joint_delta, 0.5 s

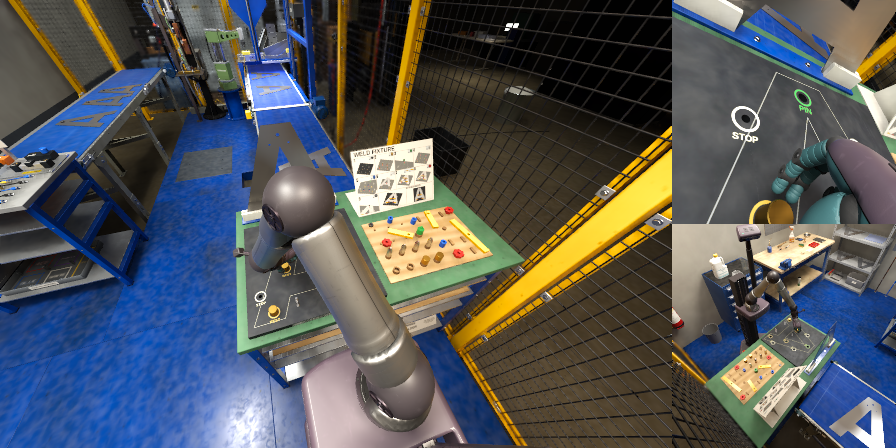R joints -28 41 4 108 -75 35 125, 521 177 47, 0 0 -100, 88 -47 0, 35, tips 15 22 124, 24 72 125, 6 72 125, -10 41 64, -22 39 57. Torso joints 721. Base. Camera 19 132 758, 66 -20 -72, -29 -96 0

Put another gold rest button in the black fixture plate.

R568358531548604513328503t500498500i500502500m500502500r500500503l500499503 B500500500
